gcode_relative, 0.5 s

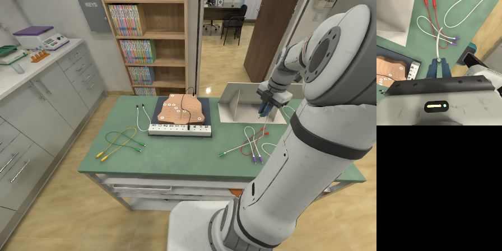R 464 -171 261, 0 2 -100, -89 -47 -1, 11. Base. Head 0 48. Camera 3 150 690, 67 0 -74, 0 -100 0

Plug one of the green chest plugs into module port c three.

G91 G1 X-2.7 Y4.0 Z35.7 A0.0 B0.0 C0.0 S0.0
